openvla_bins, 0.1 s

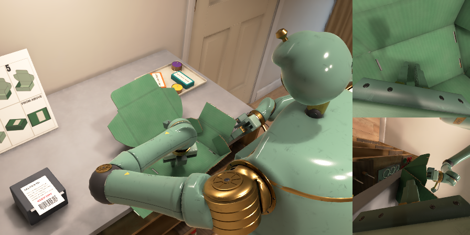R 185 82 1287, -79 54 -29, 20 -21 -96, 0. L 1 155 1229, -7 52 85, 97 -17 18, 17. Base. Camera 954, 8 -74 -67

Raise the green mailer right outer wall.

122 129 121 116 133 118 0 128 128 128 128 128 128 38 128 128 128
